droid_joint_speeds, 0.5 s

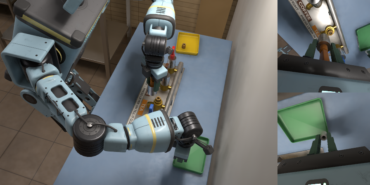R joints 114 42 -95 74 90 -82 35, 605 -318 76, 0 0 -100, -6 -100 0, 19. L joints 132 -1 -100 86 -74 81 132, 438 -87 176, 0 0 -100, 73 -68 0, 39. Torso joints 408. Base. Camera 573 -822 1033, -16 61 -77, 97 26 0

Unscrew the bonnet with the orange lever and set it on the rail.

[0.00, 0.00, 0.00, 0.00, 0.00, 0.00, 0.00, 0.91, -0.17, 0.01, -0.13, 0.38, -0.25, -0.21, -0.13, 0.74, 0.000, 0.000, 0.000, 0.000]
